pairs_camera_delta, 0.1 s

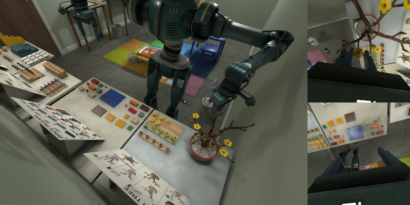R -334 -351 727, -1 65 76, -83 -42 36, 110. L 281 38 624, -1 65 76, -86 39 -34, 31. Base. Camera 779, 1 -65 -76

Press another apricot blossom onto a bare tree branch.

R: position x=+0 y=+0 z=+0 | L: position x=-1 y=+0 z=+1 grip=-4 | base forward=+0 left=+0 turn_left=+0.0
